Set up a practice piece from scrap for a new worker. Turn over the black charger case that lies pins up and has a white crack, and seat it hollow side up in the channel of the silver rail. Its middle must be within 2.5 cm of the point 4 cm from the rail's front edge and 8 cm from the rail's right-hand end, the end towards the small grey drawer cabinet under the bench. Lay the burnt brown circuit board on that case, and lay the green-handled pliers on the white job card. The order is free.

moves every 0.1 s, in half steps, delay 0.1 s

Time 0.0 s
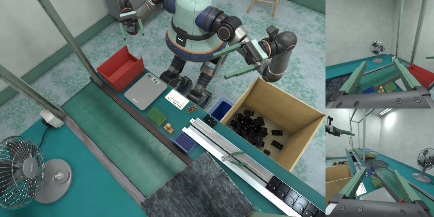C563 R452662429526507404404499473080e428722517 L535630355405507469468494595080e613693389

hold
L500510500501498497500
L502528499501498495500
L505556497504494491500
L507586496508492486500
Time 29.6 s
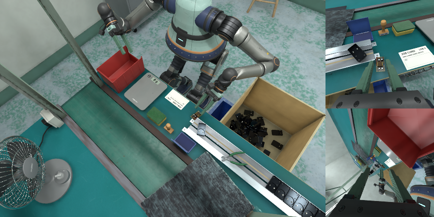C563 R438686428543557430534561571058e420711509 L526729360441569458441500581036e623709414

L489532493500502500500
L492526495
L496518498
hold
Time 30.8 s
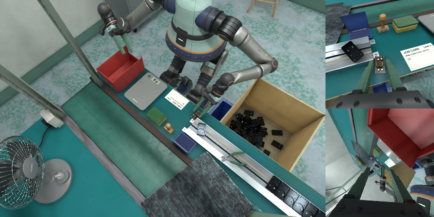C563 R438686428543557430534561571058e420711509 L524735358441569458442500582033e622711415

hold
hold
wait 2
L498492501
L498482501500498500500
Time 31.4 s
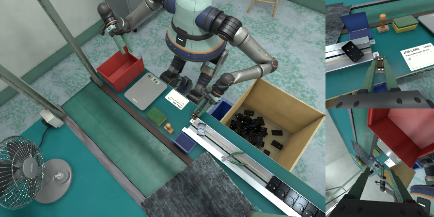C563 R439686428543557430534561571058e420711509 L524735358441569458442500582022e622710414

L498464501499490503500
L498452497499482503500
L502448485499470503500
L508454474500462504500e477494458
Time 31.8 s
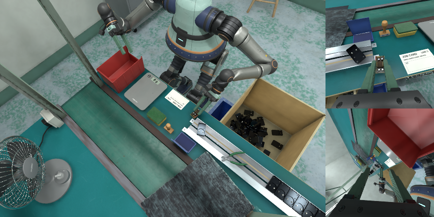C563 R439686428543557430534561571058e420711509 L524728358443568454437500577022e621711412

L512464465501458506500e476492456
L514476457500456504500
L516490453500456504500
L516498453499456505500
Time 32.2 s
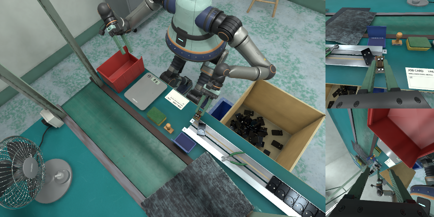C563 R439686428543557430534561571058e420711509 L526720351457567439416497555022e615710402

L514508457500460504500
L512514465500464504500
L509514476499474503500
L505512485499484503500
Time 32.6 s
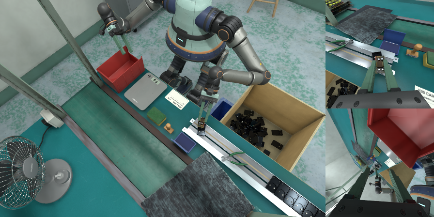C563 R438686428543557430534561571058e420711509 L530721341475566429404493527022e608712397

hold
hold
hold
L499500498502500499500
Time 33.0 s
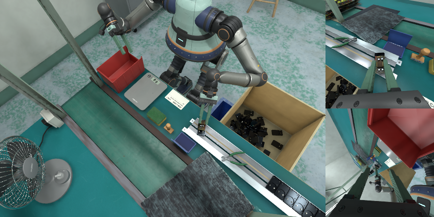C563 R438686428543557430534561571058e420711509 L530723339480565427402492520022e606714397

L500502496
L499504491502500499500
L499504491
L499502491502500499500
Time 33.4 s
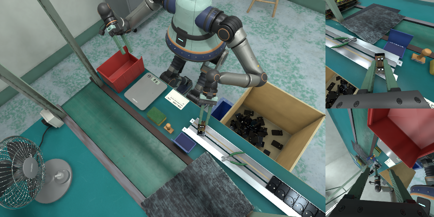C563 R439686428543557430534561571058e420711509 L530723338480566428402492520022e605714396

L499502491
L499504491503500501500
L499504491
L499504491
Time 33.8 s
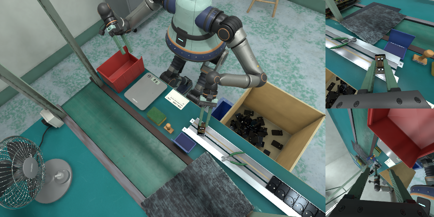C563 R439686428543557430534561571058e420711509 L530724336481567429402492519022e605713395

L499504494
L498508497
L499510498
L499510498502498499500
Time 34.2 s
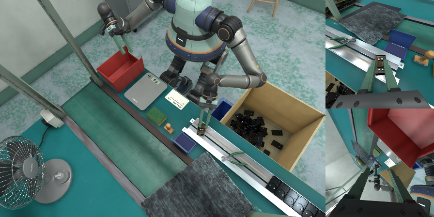C563 R438686428543557430534561571058e420711509 L530726335480567429402492519022e605714395

L499510498
L499510498500500500500
L500510500
L501500502
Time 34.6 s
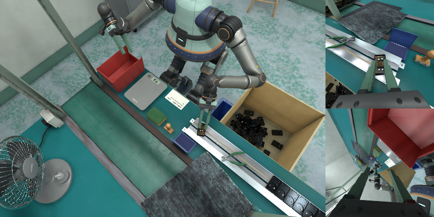C563 R439686428543557430534561571058e420711509 L530727335481567428402492519022e604714396

hold
L500500500
hold
hold
L500500500
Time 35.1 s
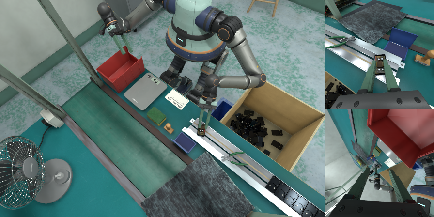C563 R439686428543557430534561571058e420711509 L530727335481568429402492519022e604714396

L500500500500500500514
L500500500500500500509
hold
hold
L502496499
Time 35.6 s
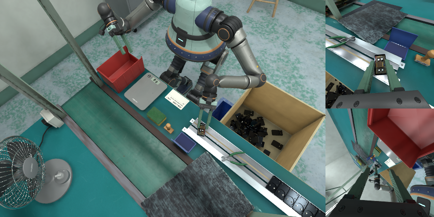C563 R438686428543557430534561571058e420711509 L530727335481568429402492519031e604714396

L505488497500504500500
L511480491500512500500
L522474482499524498500
L534472471497536499500
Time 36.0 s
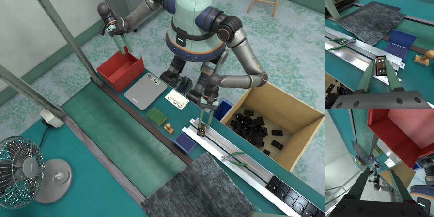C563 R438686428543557430534561571058e420711509 L531724334478568430403492523031e607712396

L547474461497546499500e558476542
L554482454497552499504e542490543
L562490447495554499500e527492530
L565496445495554499500e515488510
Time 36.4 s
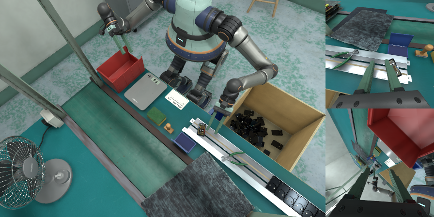C563 R438686428543557430534561571058e420711509 L540719326457567439416494553032e618707403

L567504444496556500497e505482488
L563512446496556500500e493476469
L555518451496554500500
L546522456496550500500
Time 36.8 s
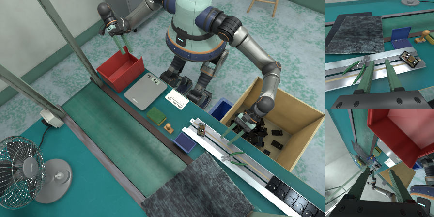C563 R439686428543557430534561571058e420711509 L554719314437565459442496582032e619703401

L534524468496540500500
L527524475496530500500
L523524480496526500500
L518520483497518499500e468480466
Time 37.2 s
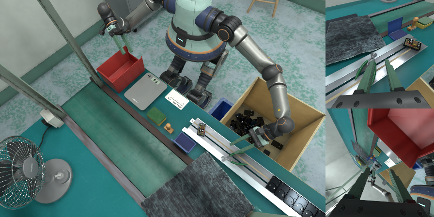C563 R439686428543557430534561571058e420711509 L563724306427564478470498595032e613695390

L512516488499510498500
L506508494499504498500
hold
hold
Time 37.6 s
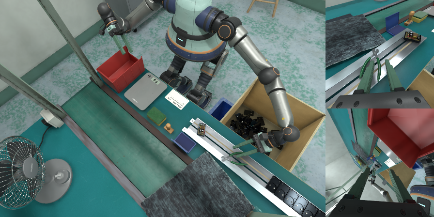C563 R439686428543557430534561571058e420711509 L566727303425564484479500598032e608692384

L500502500
L502504499
L501508497
L502508496
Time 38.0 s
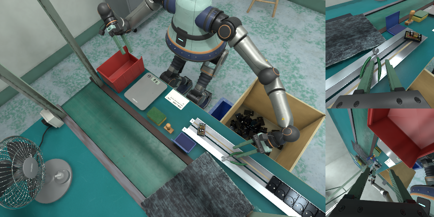C563 R438686428543557430534561571058e420711509 L566728303425564484478500598032e607693384

L502510496
L502510499
L500512500
L500510500
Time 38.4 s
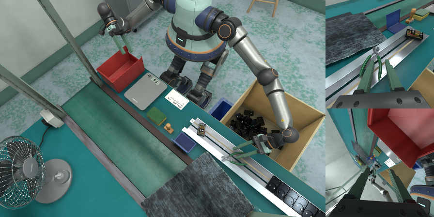C563 R438686428543557430534561571058e420711509 L567730303425564484478500598032e606693384

L500510500
L500512500
L500512500
L500512500
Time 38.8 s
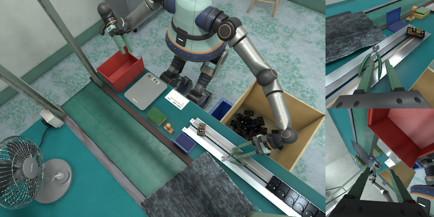C563 R438686428543557430534561571058e420711509 L567732302425564483478500598031e606694384

L500500500
hold
hold
hold
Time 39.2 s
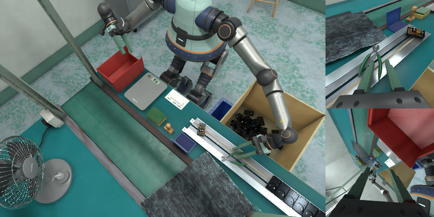C563 R439686428543557430534561571058e420711509 L567732302425564483478500598032e606694384

hold
hold
L500500500500500500469
hold
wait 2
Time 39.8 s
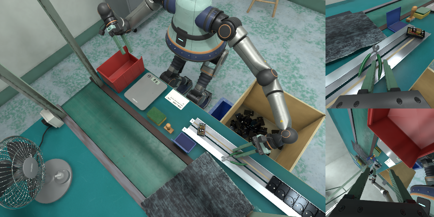C563 R439686428543557430534561571058e420711509 L567732302425564483478500598012e606694384

hold
hold
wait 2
L498492504
L493480509500502500500
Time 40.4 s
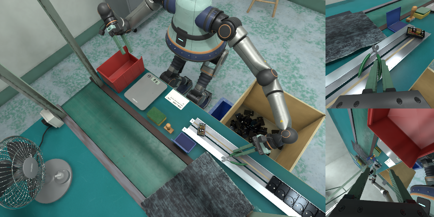C563 R439686428543557430534561571058e420711509 L567732302425564483478500598010e606694384

L484464524500508500500
L472454542500514500500
L461454560500520500500
L451460573500524500500
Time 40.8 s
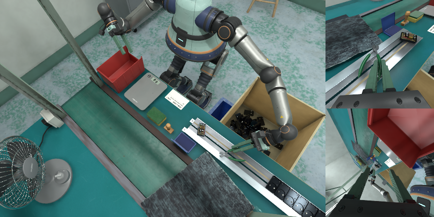C563 R438686427543557430534561571058e420711509 L563726308425565488484500599010e611692386

L442468583500524500500e523512526
L440478587501524502500
L436486589501522502500
L435490590501522502500
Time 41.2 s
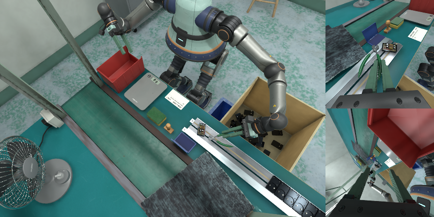C563 R438686428543557430534561571058e420711509 L550719325424565501501500600010e616693392

L436494589500520500500
L435498590500520500500
L434504588501520502500
L433510591503522501500
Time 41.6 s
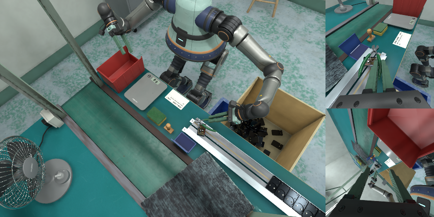C563 R439686428543557430534561571058e420711509 L536718345426566513517500599010e618698396

L434512588501520502500
L434516588500520500500
L436522584500520500500
L438526583500522500500
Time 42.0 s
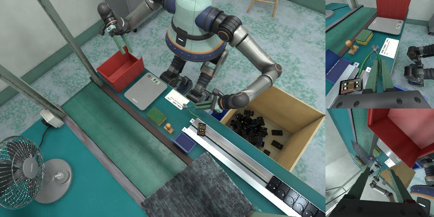C563 R439686428543557430534561571058e420711509 L522721364429566524532499595010e617699396

L441532577501522502500
L448536568501522502500
L456538556500518500500
L467536543500512500500
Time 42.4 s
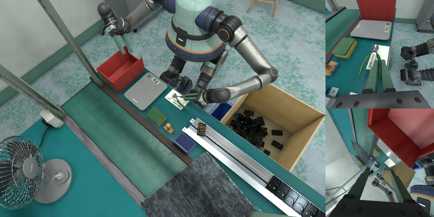C563 R439686428543557430534561571058e420711509 L509728381434566536547498588010e611702392

L479528527
L488518514498502501500
L494508506498502501500
hold
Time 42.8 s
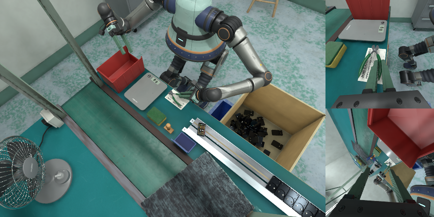C563 R438686428543557430534561571058e420711509 L504735388436566540552498586010e607707392

L500500500
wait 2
L503504498
L508506498
L508508498
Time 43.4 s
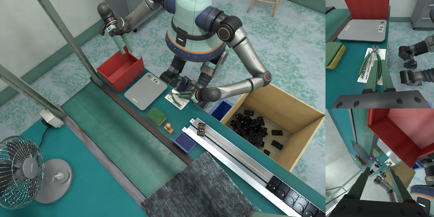C563 R438686428543557430534561571058e420711509 L504735388436566540552499585010e608707392

L507508496
L505508497
L503508498
L502510499
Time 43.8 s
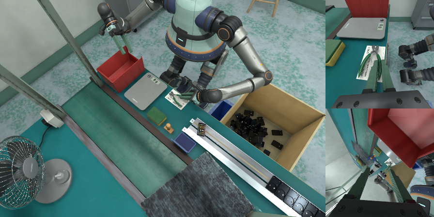C563 R439686428543557430534561571058e420711509 L506737388436566540552498585010e608707393

L500512500
L500512500
L500500500
hold
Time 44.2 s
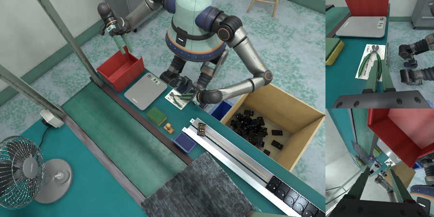C563 R439686428543557430534561571058e420711509 L506739387436565540552499585010e609707393

hold
hold
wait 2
L500500500500500500521
hold
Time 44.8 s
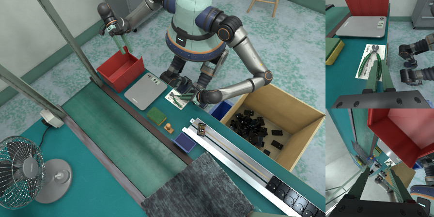C563 R439686428543557430534561571058e420711509 L506738387436566540552499585010e608707393

hold
hold
L500500500
L500492500
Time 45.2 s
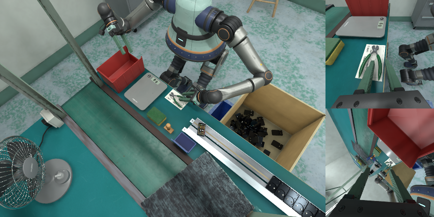C563 R438686428543557430534561571058e420711509 L506738387436566540552499585031e609707393

L500482500
L500464500
L500448500
L502428499
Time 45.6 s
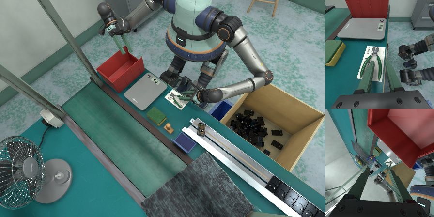C563 R439686428543557430534561571058e420711509 L506734387436566540552499585031e609706392

L501418497
L500414500
L500418500
L500436500
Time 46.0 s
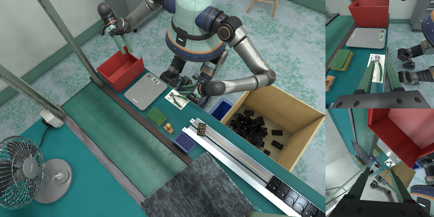C563 R438686428543557430534561571058e420711509 L506717387436566540552499585031e608699388

L500460500
L500478500
hold
hold
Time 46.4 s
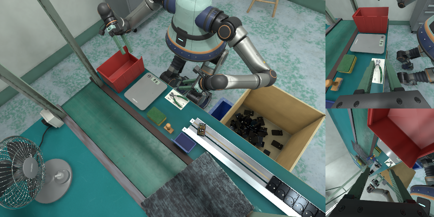C563 R438686428543557430534561571058e420711509 L506707387436566540552499585031e606696385

hold
hold
hold
hold
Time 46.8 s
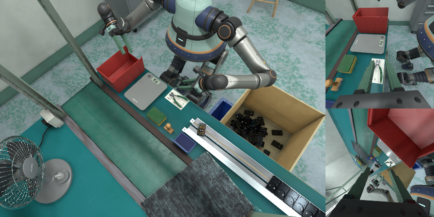C563 R438686428543557430534561571058e420711509 L506707387436566540552498585031e606696385

hold
hold
hold
hold
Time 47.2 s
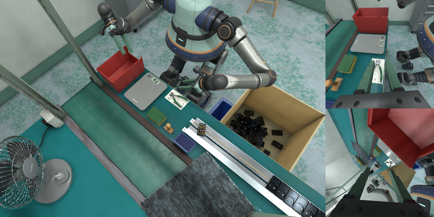C563 R438686428543557430534561571058e420711509 L506707387436566540552498585031e606696385

done
